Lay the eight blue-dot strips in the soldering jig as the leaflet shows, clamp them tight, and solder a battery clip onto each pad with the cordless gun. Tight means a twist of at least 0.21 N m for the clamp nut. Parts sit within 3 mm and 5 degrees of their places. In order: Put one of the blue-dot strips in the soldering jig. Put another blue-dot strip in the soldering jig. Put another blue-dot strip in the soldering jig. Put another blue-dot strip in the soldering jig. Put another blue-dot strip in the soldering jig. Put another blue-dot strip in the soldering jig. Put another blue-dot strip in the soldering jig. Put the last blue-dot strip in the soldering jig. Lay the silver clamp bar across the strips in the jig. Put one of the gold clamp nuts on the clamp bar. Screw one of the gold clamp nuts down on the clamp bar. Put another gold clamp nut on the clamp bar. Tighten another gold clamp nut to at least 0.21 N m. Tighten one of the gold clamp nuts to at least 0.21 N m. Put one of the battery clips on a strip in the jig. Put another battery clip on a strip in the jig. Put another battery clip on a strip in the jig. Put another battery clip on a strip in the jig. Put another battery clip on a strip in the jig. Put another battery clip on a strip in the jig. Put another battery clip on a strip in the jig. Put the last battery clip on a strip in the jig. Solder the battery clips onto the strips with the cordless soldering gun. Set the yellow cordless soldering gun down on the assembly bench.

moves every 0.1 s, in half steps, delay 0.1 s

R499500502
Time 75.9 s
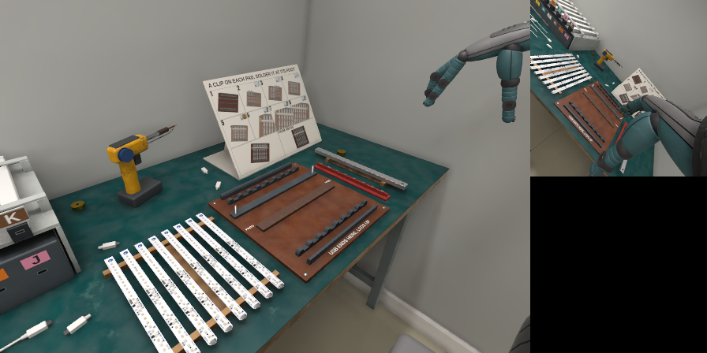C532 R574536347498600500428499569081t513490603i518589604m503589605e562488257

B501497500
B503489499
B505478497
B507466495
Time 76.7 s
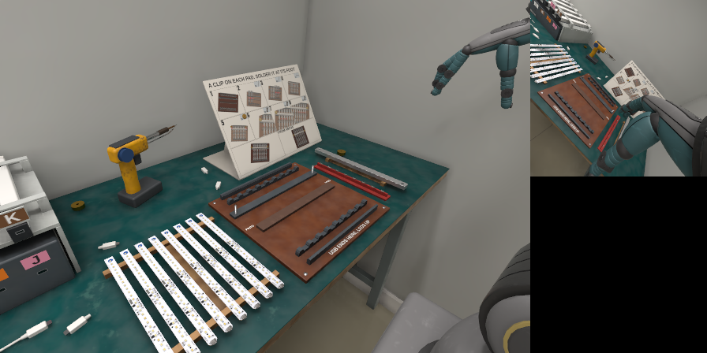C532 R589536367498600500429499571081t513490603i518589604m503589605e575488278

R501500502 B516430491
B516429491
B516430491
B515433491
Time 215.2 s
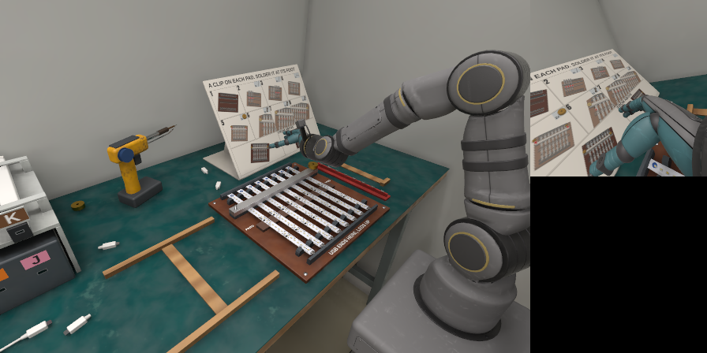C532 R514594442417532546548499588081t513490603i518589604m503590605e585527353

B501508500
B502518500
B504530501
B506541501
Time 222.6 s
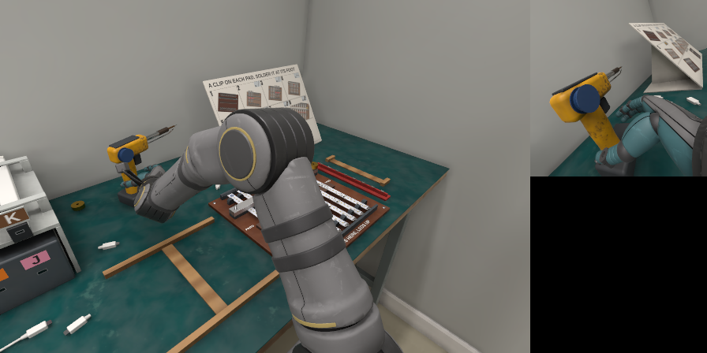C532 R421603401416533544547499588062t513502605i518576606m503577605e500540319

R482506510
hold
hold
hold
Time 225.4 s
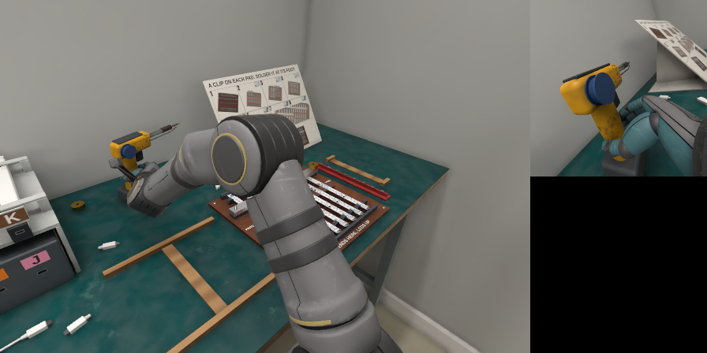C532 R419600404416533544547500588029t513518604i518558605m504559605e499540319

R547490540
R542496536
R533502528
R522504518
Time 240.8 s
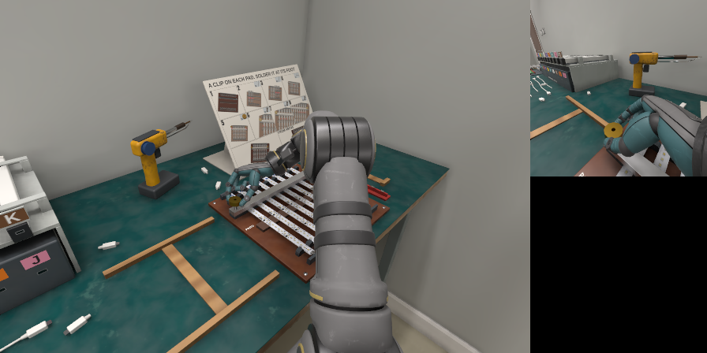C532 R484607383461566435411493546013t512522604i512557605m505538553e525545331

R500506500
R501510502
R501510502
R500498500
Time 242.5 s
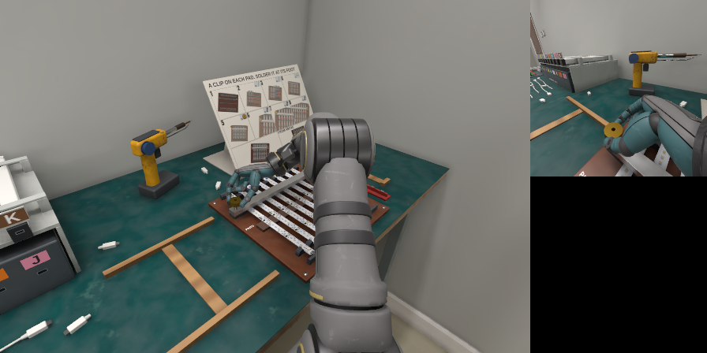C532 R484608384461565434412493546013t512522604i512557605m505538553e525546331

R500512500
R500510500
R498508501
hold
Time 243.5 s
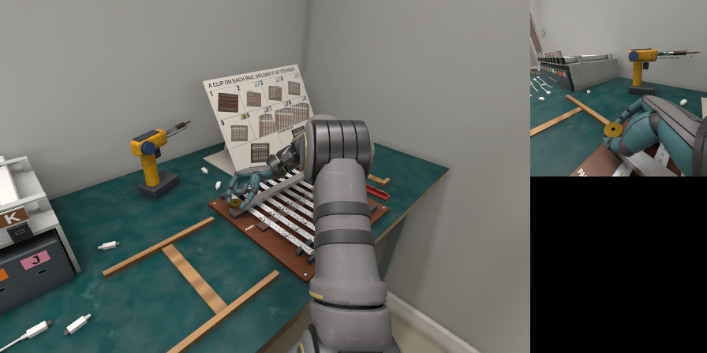C532 R484609384461565434412493546014t512521605i512559605m505538553e525547332

hold
R499500498t500506499i501493499
Rt500501500i500499500
Rt500499500i500501500
Rt500498500i500501500
Rt500498500i500502500
Rt500497500i500502500
Rt500491500i500509500m500499503
Rt500488500i500511500m500499506
Rt501490500i501508500m500499507
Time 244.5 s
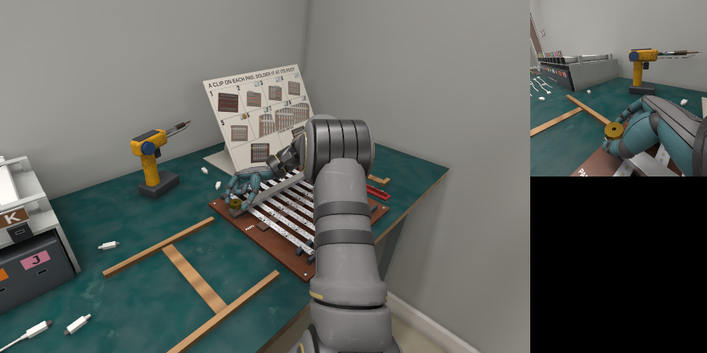C532 R484609383461565434412493546025t512514605i512567605m505537555e525546332

Rm500500506
Rm500500504
Rt500499500
R500500500502500499500
R500498500507500496500m500500501
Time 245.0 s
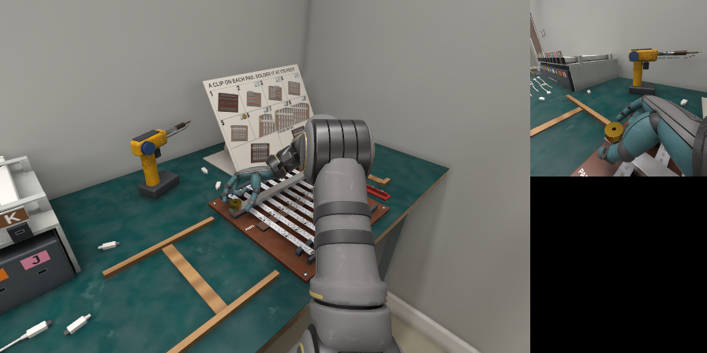C532 R484609383461565434412493546033t513508605i513570605m505536562e525546332

R501498498516500491500
R503496495525500486500
R502496493534502480500
R504496493539502478500
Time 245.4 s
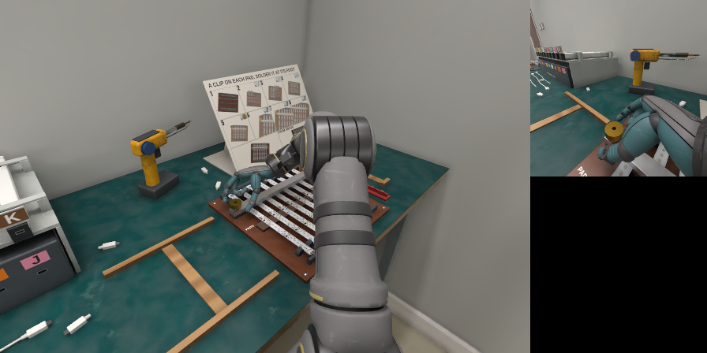C532 R485609384464571440411493546033t513508605i513570605m505536562e524542328

R504496493541502475500
R503496491541500475500
R503496491542500473500
R503496491543502475500
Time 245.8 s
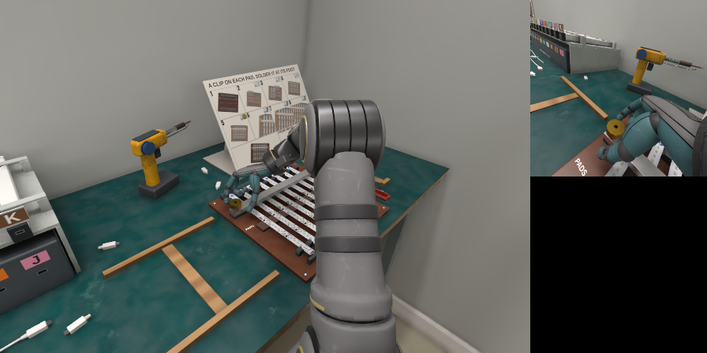C532 R486609384473586457411495545033t513508605i513570605m505536562e523535319

R503498491543502475500
R503498491543502475500
R502498491541502475500
R502498491539500476500
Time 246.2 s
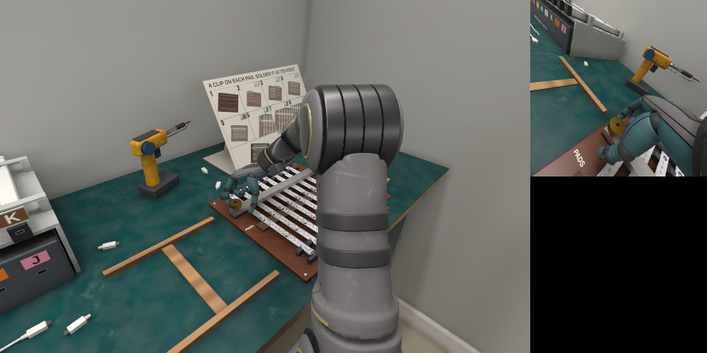C532 R487609383485597478411496545033t513508605i513571605m505536562e522529309

R502500493534500480500
R502500493526500484500
R506500498517500489500
R514500506510502493500
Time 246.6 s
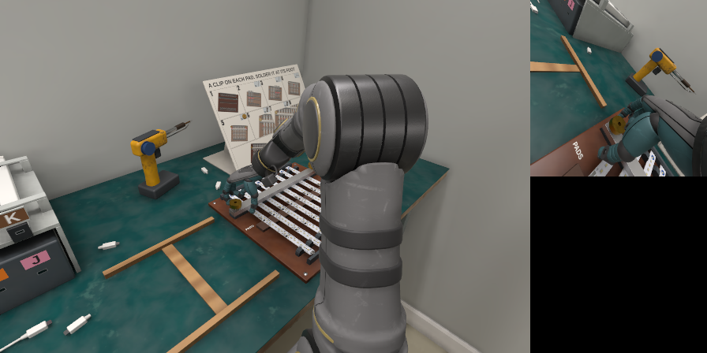C532 R488608383496600496411498545034t513508605i513573605m505536562e521526302

R524502512i500497500
R529502514
R531500512i499493501
R528500504i499491501
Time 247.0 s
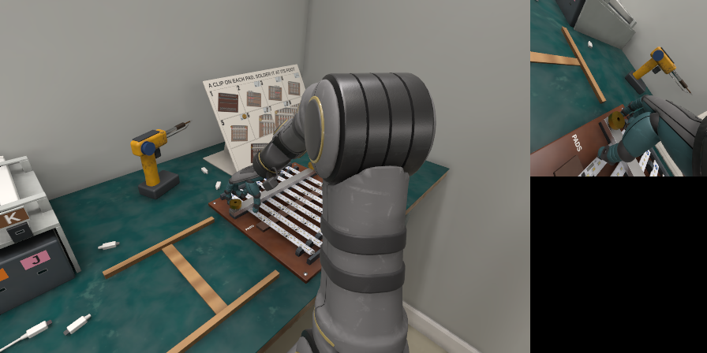C532 R491608385498600499411498545036t513508605i513577605m505536562e522526302

R525498493i500489501
R520500484i501489500
R512500476i502490500
R501500468
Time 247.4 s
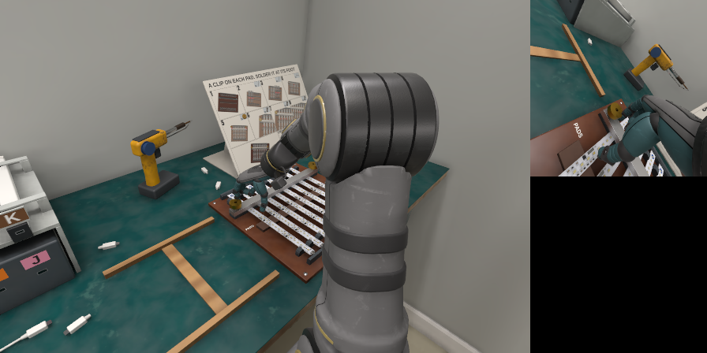C532 R495608385498600500411498546033t513508605i511571605m505536562e523525301

R492502465i503495500
R482502466
R477502471i502504501
R473502479i502507501
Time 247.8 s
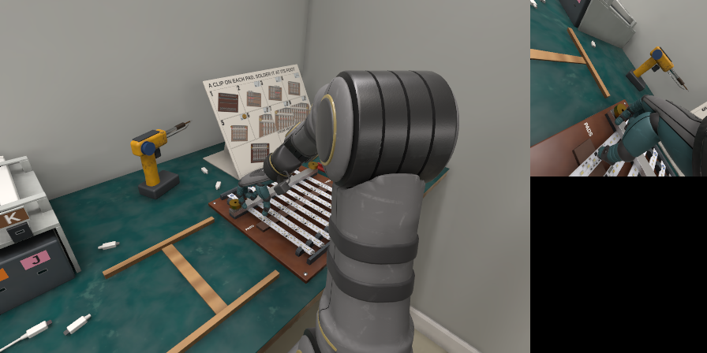C532 R495608380498600500411498546028t513508605i513561605m505536562e523524297

R471502488i501509501
R472502498i500510500
R476500509i499509500
R482500516i499504500
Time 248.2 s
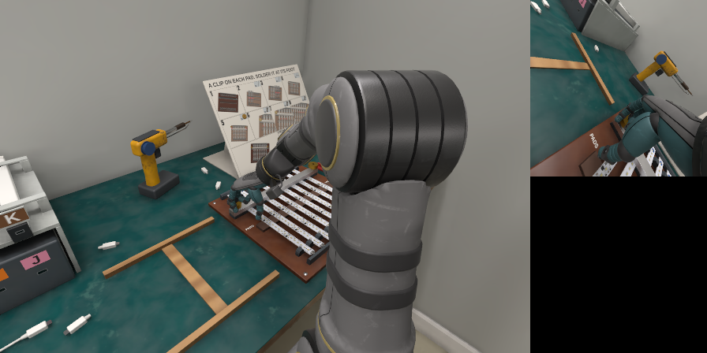C532 R491608378498600499411499546032t513508605i514569606m505536562e522524296

R490500524
R496500530i498503499
R506500534500500500500
R514500533
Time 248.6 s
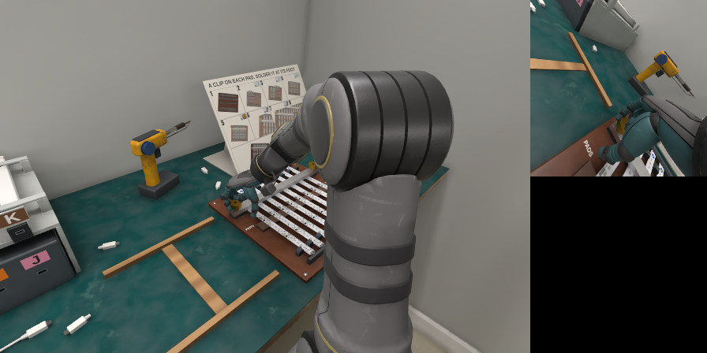C532 R489608380498600499411499545034t513508605i515573606m505536562e522525299

R522498531i497498500
R526498524
R527498515i498493500
R526500505i499491500
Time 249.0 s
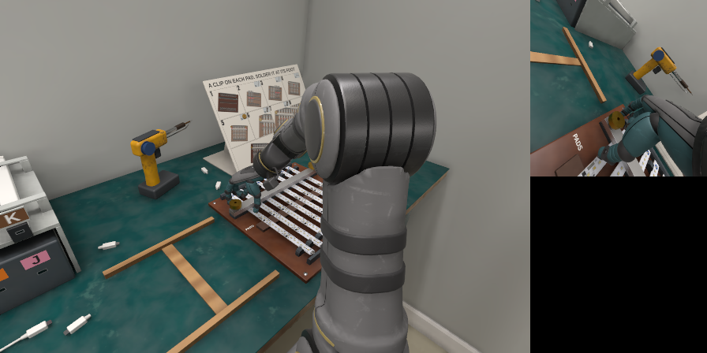C532 R491608385498600499411499545037t512508605i512577605m505536562e522526302

R524500495i500490500
R521500485i501490501
R514500477i502490501
R504500470
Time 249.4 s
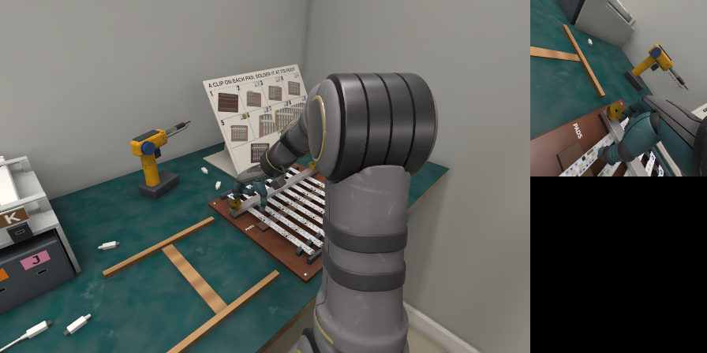C532 R495608385498600499411499546034t513508605i510573605m505536562e523525301

R494500464i502492500
R483502463i502497500
R476502469i502502500
R472502477i502506501
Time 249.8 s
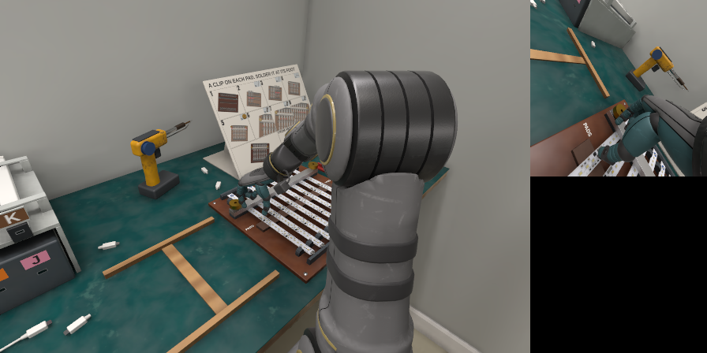C532 R495608380498600500411498546028t513508605i512561605m505536562e523524297

R473502487i501509501
R474502497i501511501
R478500509i500510500
R482500516i500507499
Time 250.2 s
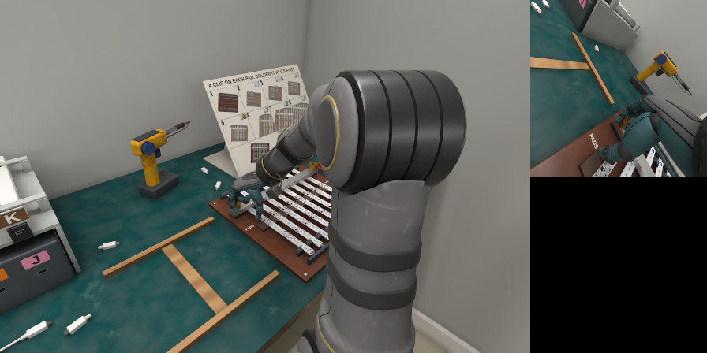C532 R491608378498600499411499545032t513508605i514568606m505536562e522524296

R488500522i499506499
R498500528
R504500528i498503500
Ri498500500
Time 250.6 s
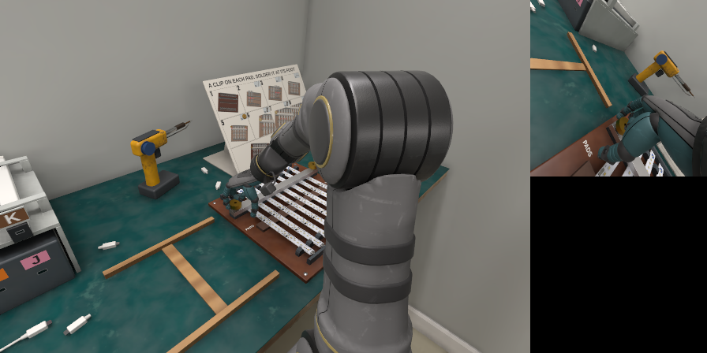C532 R489608381498600499411499545035t513508605i514575605m505536562e522525299

Ri498498500
Ri497496500
Ri498494500
Ri498493500
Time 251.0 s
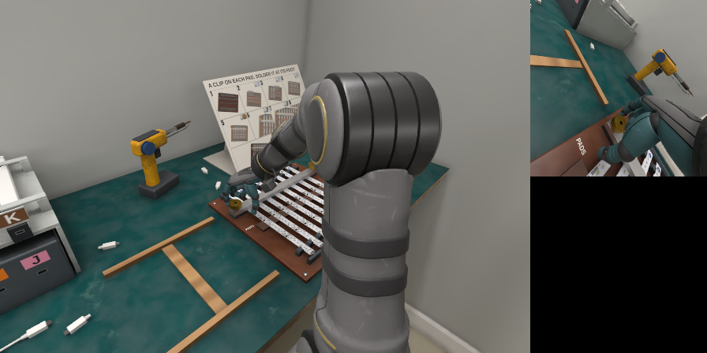C532 R489608382498600499411499545036t513508605i513577605m505536562e522525300

Ri499492500
Ri499491500
Ri499490501
R509500508i499490501
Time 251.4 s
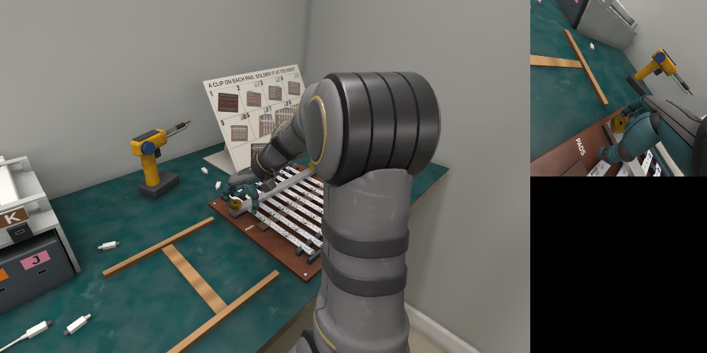C532 R489608383498600499411499545036t513508605i512576605m505536562e522525300

R518500518i500489500
R525500522i500488500
R531500520i500487500
R530498510i501487500
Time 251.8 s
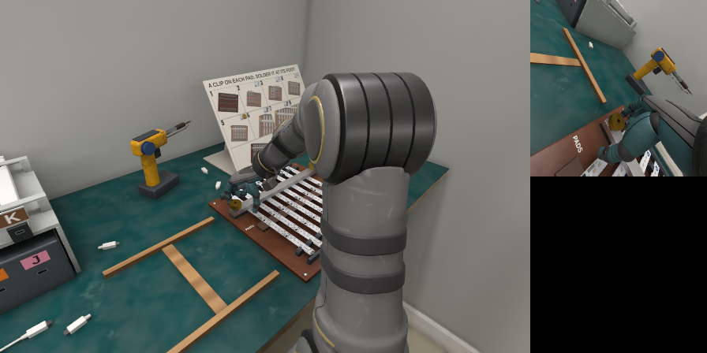C532 R491608385498600499411499545035t513508605i511575605m505536562e522526302

R529500500i502487500
R522500489
R515500481i502493499
R507500475i502497499
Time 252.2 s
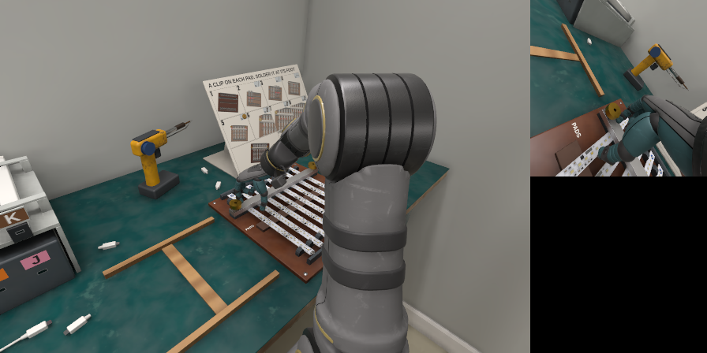C532 R495608385498600499411499545029t513508605i512563605m505536562e523526302

R500500471i501502500
R491500469i501505501
R483500470i501507501
R476502476i501508501
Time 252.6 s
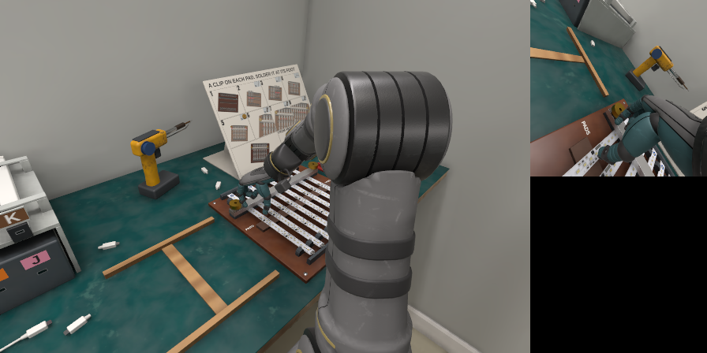C532 R496608381498600499411498546028t513508605i513561605m505536562e523524298

R474502483i501510501
R472502491i500512500
R473502500i500513500
R478502511i499513499
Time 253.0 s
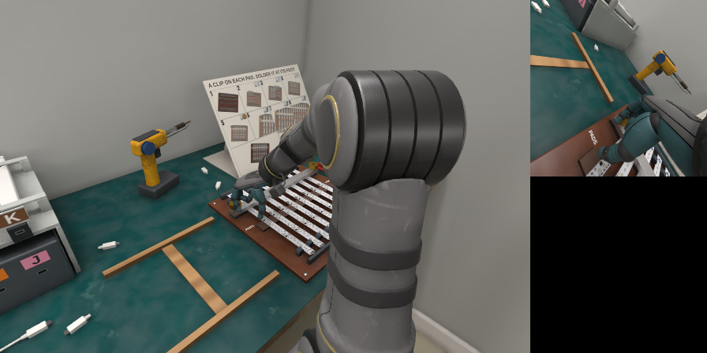C532 R492608378498600499411498545030t513508605i514565605m505536562e523524296

R483500522i498511499
R492500529i498508499
R500498534
R508498535
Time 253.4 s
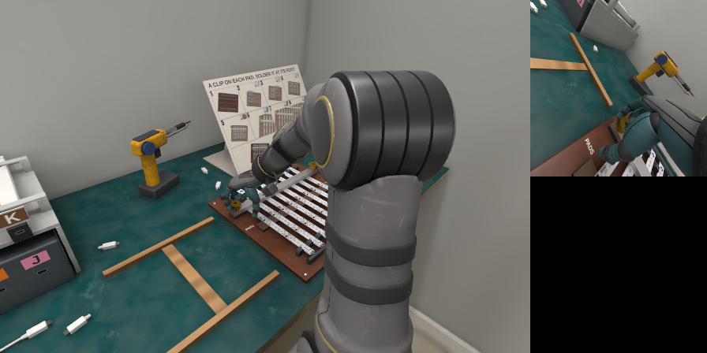C532 R489608380498600499411499545036t513508605i514576605m505536562e522525299

R516500533i497499500
R521500527i497496501
R524500518i498493501
R526500509i499492501
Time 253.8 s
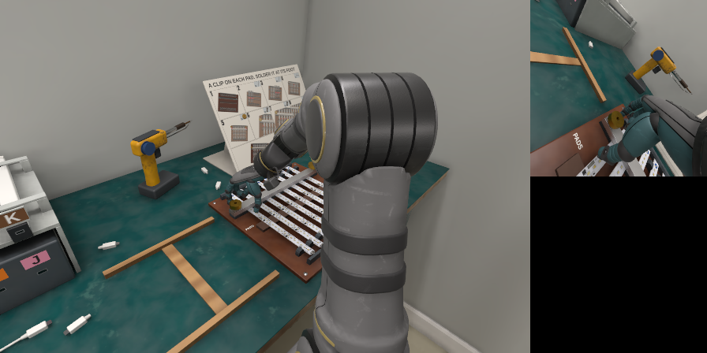C532 R491608385498600499411499545037t513508605i511579605m505536562e522526302

R525500499i500492500
R521500492i501493500
R514498483i502494500
R505500475i502496500
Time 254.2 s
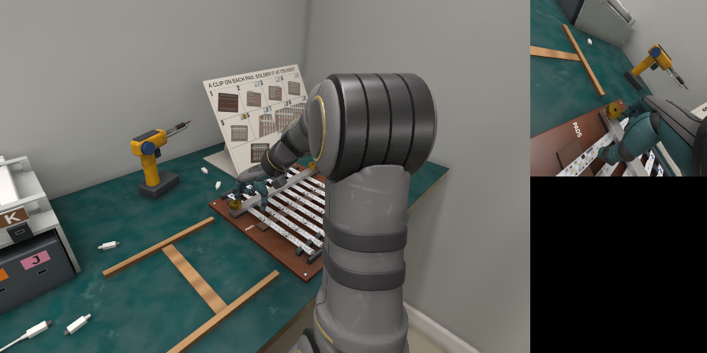C532 R495608385498600499411499545033t513508605i511570605m505536562e523526302

R498500471
R490500467i502498501
R482500468i503500501
R476500474i503503501
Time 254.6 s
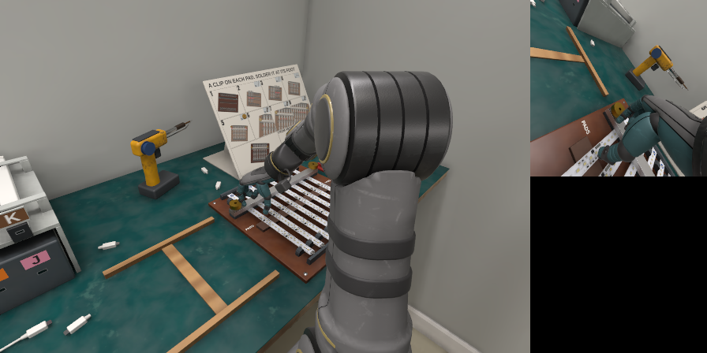C532 R496608381498600499411498546030t513508605i512565605m505536562e523524298

R472502481i502506500
R472502491i501509500
R473502502i500510500
R476500511i500511500
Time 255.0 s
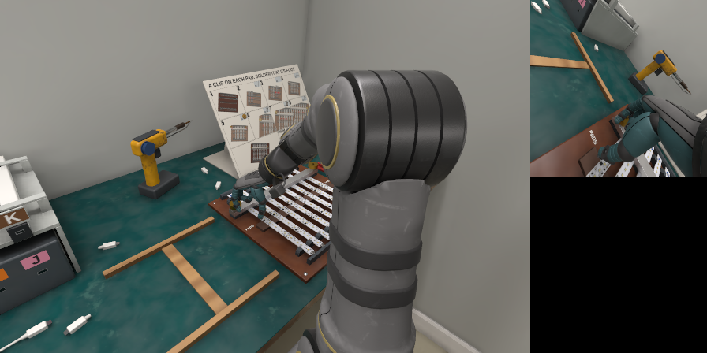C532 R492608378498600499411498545030t513508605i514565605m505536562e523524296

R481500520i499510500
R490500528i499509499
R499500532
R508500535
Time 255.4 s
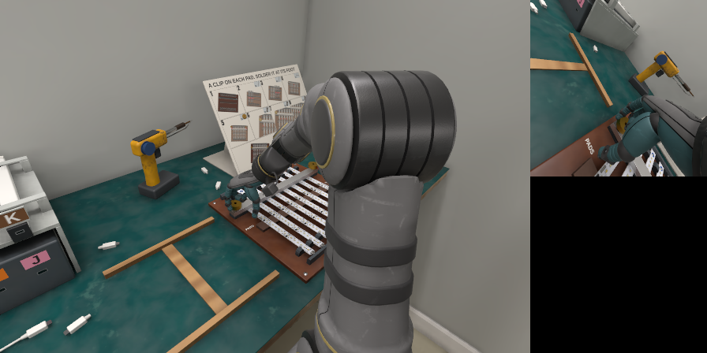C532 R489608380498600499411499545035t513508605i515574605m505536562e522525299

R516500533i497500500
R516500526i496497500
Ri497494501
Ri498491501
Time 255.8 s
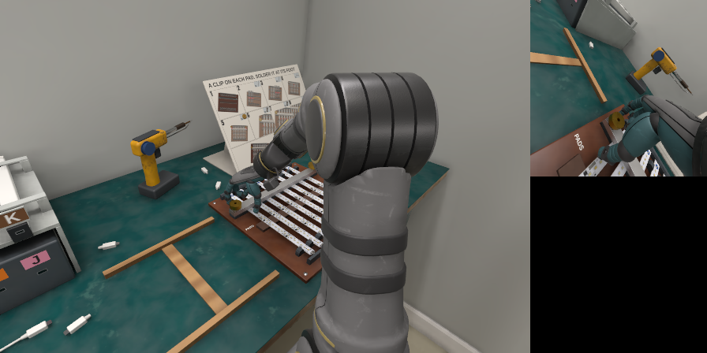C532 R491608384498600499411499545038t513508605i513580604m505536562e522526302

Ri499490501
Ri500490500
Ri501491500
Ri502491500
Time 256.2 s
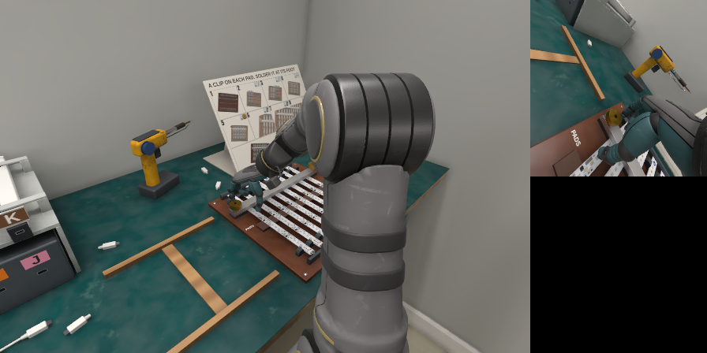C532 R491608385498600499411499545035t513508605i511574605m505536562e522526302

R504498499i502491500
R509498502i502490500
R515498502i502490500
R520498498i503489500
R521498494
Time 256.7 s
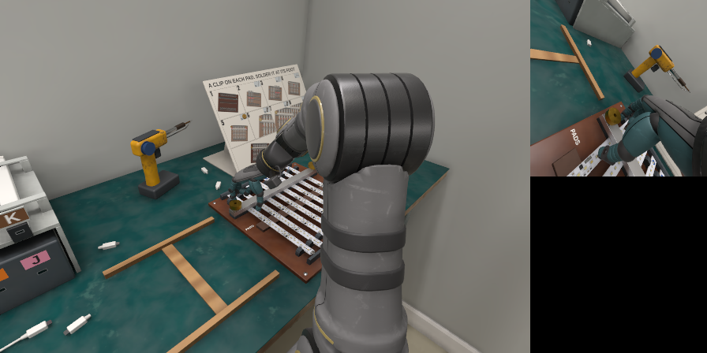C532 R493608386498600499411499545034t513508605i511573605m505536562e522526302

R518498484
R512500478
R504500472
R495500468i502499501
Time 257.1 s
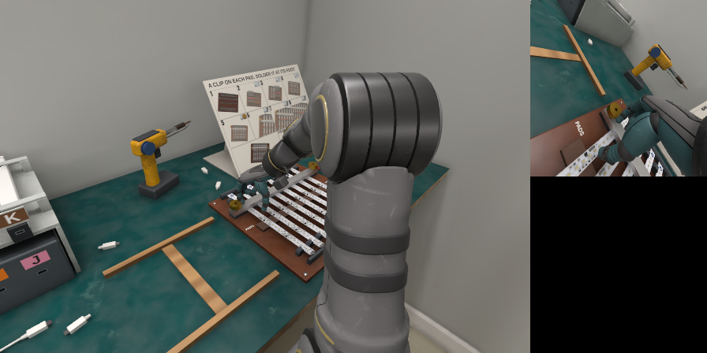C532 R496608384498600499411498546029t513508605i513563605m505536562e523525300

R486500469i502502501
R479500473i502505501
R475500478i501508501
R473500487i500508501
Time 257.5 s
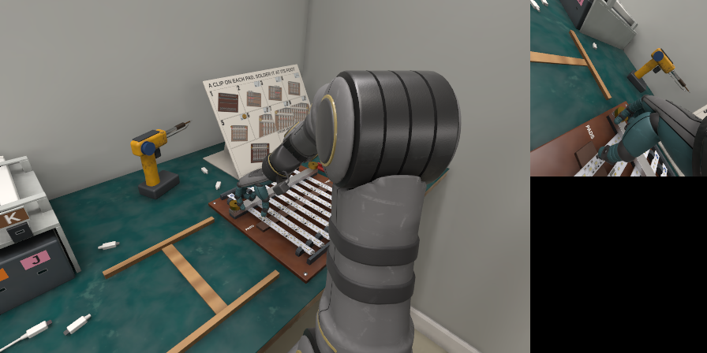C532 R494608379498600499411498545029t513508605i515563605m505536562e523524296

R474500495i500509500
R475500505i499509500
R474500516i499506499
R472498525i499505499
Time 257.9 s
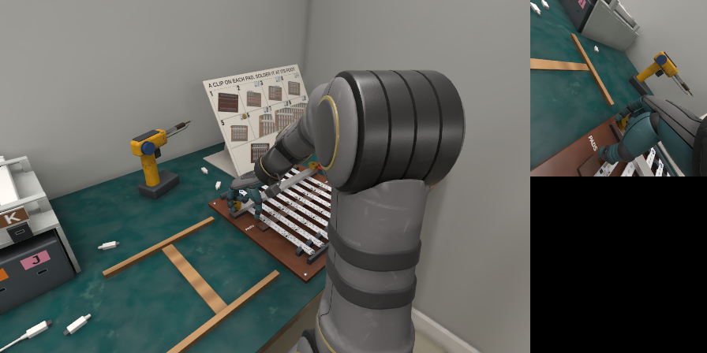C532 R490608378498600499411499545033t513508605i515570606m505536562e522524296

R476488530i498503499
R480480531i498498500
R486480529i499497500
R487486527
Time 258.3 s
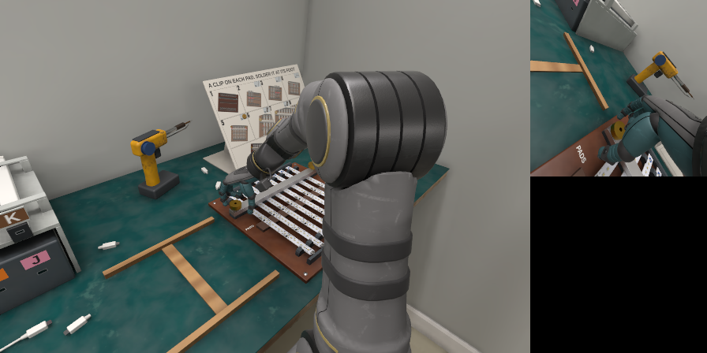C532 R486606382498600499411499545034t512508605i513573605m505536562e521525300

R493494519i500498500
hold
hold
hold
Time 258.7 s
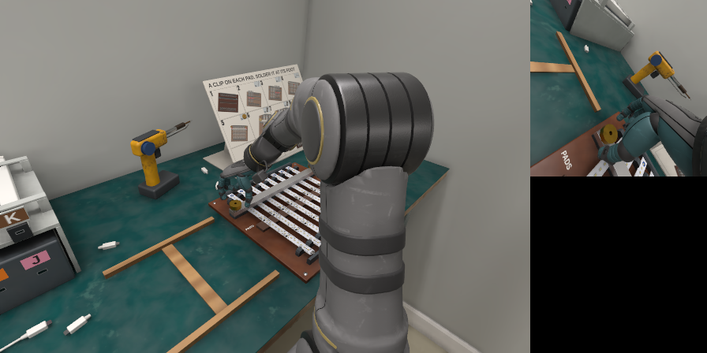C532 R485605385498600499411499545033t512508605i513571605m505536562e521526301

hold
Rt500498500i501503500m500500504
Rt500492501i502510501m499503520
Rt500486500i504515500m498522537
Rt500484498i504515498m499542537
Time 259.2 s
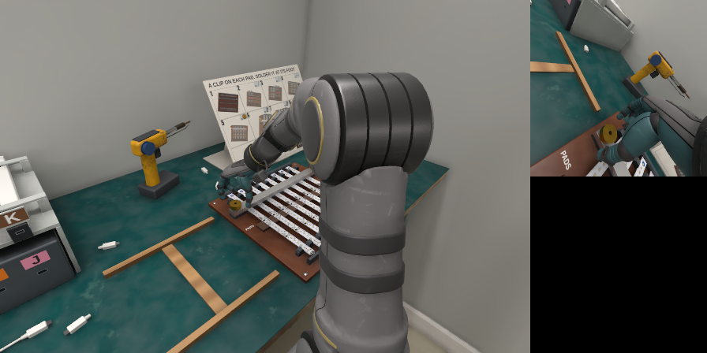C532 R485605385498600499411499545046t512501605i514580606m504539582e521526301

Ri502509498m499550524
Ri502504499m500531508
Rm500518500
Rm500507499
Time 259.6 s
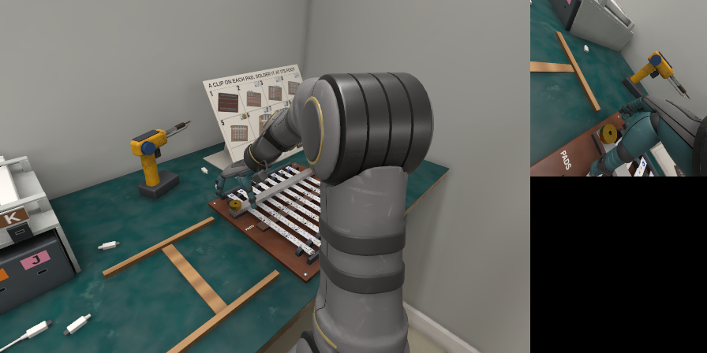C532 R485605385498600499411499545081t512490603i517589604m504585606e521526301

hold
Rt500510501i500495501m500493500
R498500501t500516501i500489501m500488500
Rt500517501i500488501m500488500
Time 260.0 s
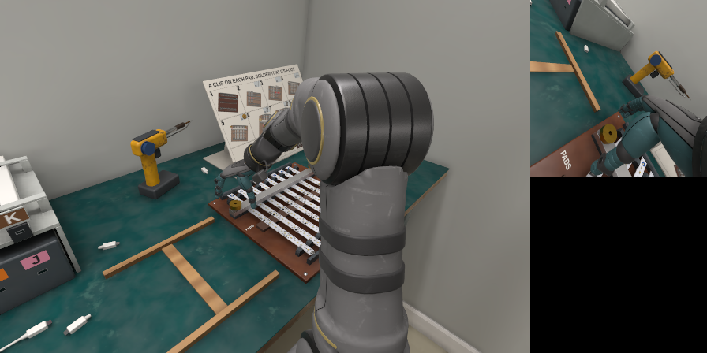C532 R485605385498600499411499545073t512497604i518584605m504582605e521526301

Rt500513501i500488500m500488500
Rt500506500i500489500m500495500
Rt500504500i500496500m500495500
Ri500496500m500496500
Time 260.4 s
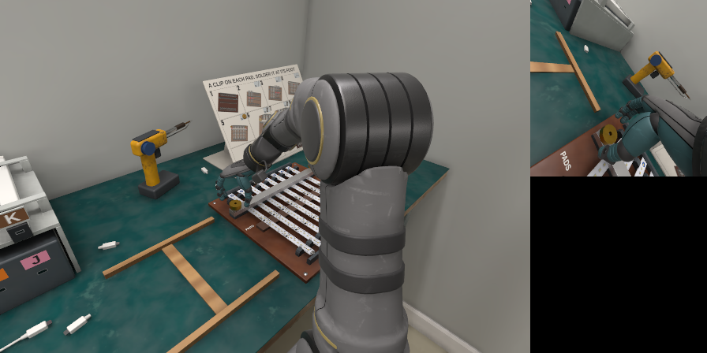C532 R485605385498600499411499545050t513509604i518571605m504573605e521526301

Rt501508500i500496500
Rt500501500i500499500m500499500
Rt500499500i500499500m500499500
R500498500500482500500
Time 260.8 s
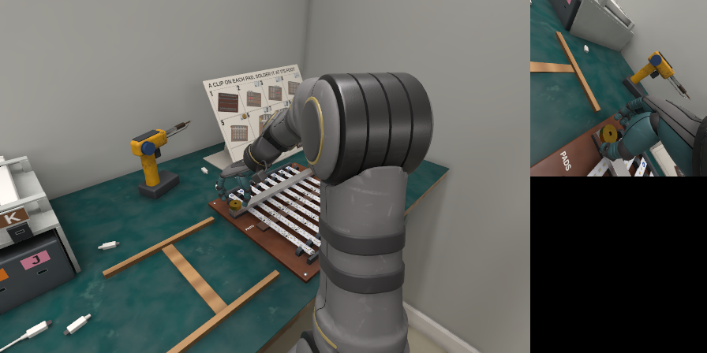C532 R485605385498600499411499545044t513513604i518569605m504570605e521526301

R500498500500446500500
R500500500500410500500
R501500502500384500500
R501500502500374500500
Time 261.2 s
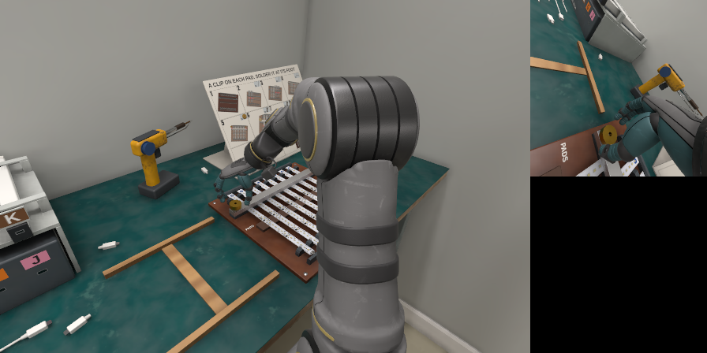C532 R484605385499600499401499511046t513510604i518569605m504569605e521529309

R501500502498370501500
R501502502498370501500
R500502500498370501500
R500502500498388501500
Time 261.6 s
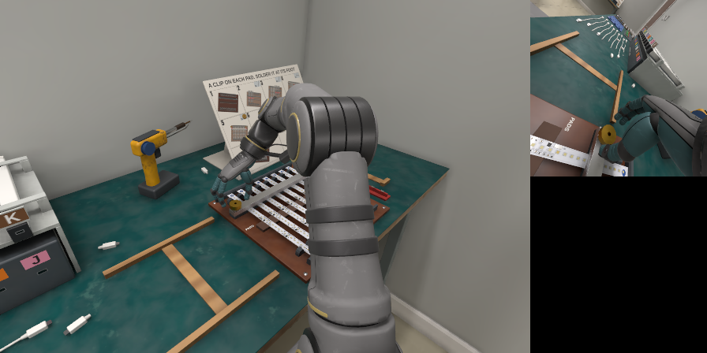C532 R482605383500600498417499444046t513510604i518569605m504569605e519539324

R500502500500426500500
R500504500500462500500
hold
hold
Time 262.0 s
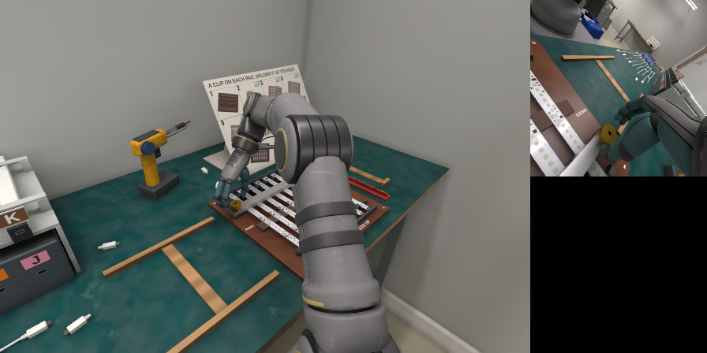C532 R482606382500600498439499421046t513510604i518569605m504569605e517544329

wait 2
R500502500
R500508500
R502512499
R502516499
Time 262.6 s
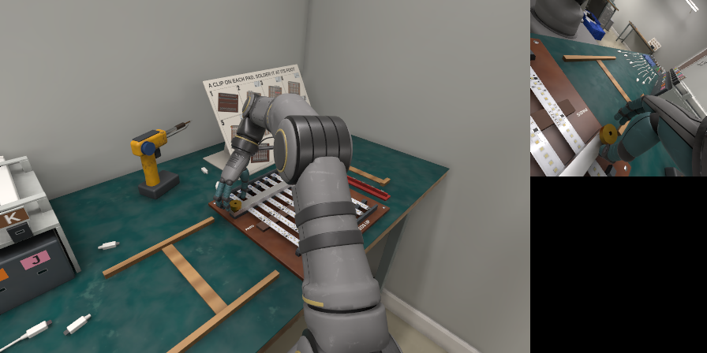C532 R482606382500600498439499421046t513510604i518569605m504569605e517545330

R500516500
R500514500
hold
hold
